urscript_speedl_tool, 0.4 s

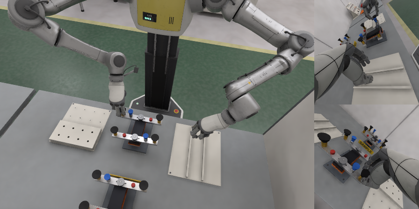R -127 730 508, 2 100 -2, 1 -2 -100, 24, tips 15 30 134, 26 70 135, 6 70 135, -11 47 60. L 240 726 388, 0 100 0, 98 0 18, 40, tips 14 -23 134, 26 -79 135, 7 -79 135, -11 -43 71. Base. Camera 860, 4 80 60, 100 -5 0

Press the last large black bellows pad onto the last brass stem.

speedl(in_tool([-0.002, 0.001, 0.006, 0.01, -0.01, 0.00]), a=5) # right
rq_move(233) # right
set_thumb([0.000, 0.003, -0.002]) # right
set_index([0.000, -0.001, -0.002]) # right
set_middle([0.000, 0.000, 0.000]) # right
set_ring([0.000, 0.000, 0.000]) # right
speedl(in_tool([0.000, 0.000, 0.000, 0.00, 0.00, 0.00]), a=5) # left
rq_move(158) # left
set_thumb([0.000, 0.000, 0.000]) # left
set_index([0.000, 0.000, 0.000]) # left
set_middle([0.000, 0.000, 0.000]) # left
set_ring([0.000, 0.000, 0.000]) # left
set_base([0.000, 0.000, 0.000])
